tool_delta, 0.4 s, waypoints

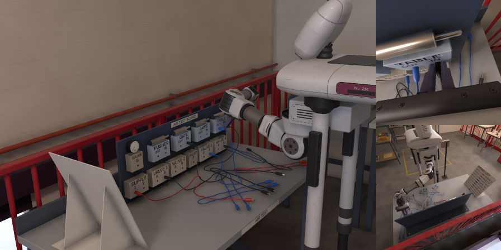R 176 648 2135, -49 78 38, 62 1 79, 12. Base. Camera 824, -1 29 96, 100 4 0

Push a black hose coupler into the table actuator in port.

R501500500499503499516 B501500500
